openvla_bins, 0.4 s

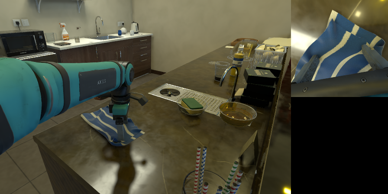R -87 124 686, 0 90 43, -3 43 -90, 98. Camera 424, 0 -90 -44

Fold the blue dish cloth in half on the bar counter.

128 130 123 128 129 128 251
